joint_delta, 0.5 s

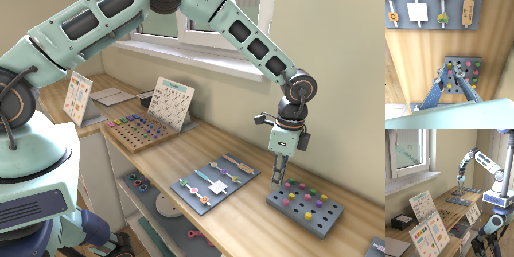R joints -5 57 -27 81 31 50 24, 602 -123 844, 1 1 -100, 83 56 1, 14. Torso joints 380. Base. Camera 204 -481 1281, 33 82 -48, 92 -38 -2

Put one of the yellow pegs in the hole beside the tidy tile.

R409411531657464416421493 B500500500
